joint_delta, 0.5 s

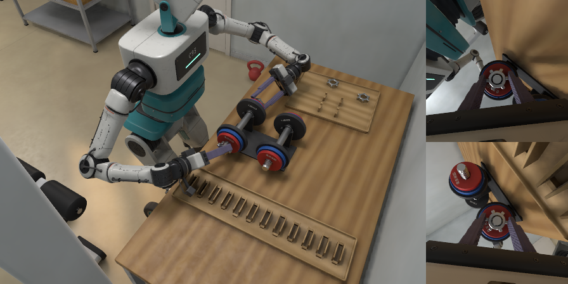R joints -17 40 20 125 108 -70 70, 371 -180 85, 34 90 -29, -66 1 -75, 55. L joints 43 51 -47 93 -44 83 -33, 379 110 85, -35 -89 -28, 66 -2 -75, 55. Torso joints 318. Base. Camera 713 -831 988, -33 56 -76, 87 49 -1

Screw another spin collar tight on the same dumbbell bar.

R572594432466531480714490 L470551530593451414357490 T502 B500500500
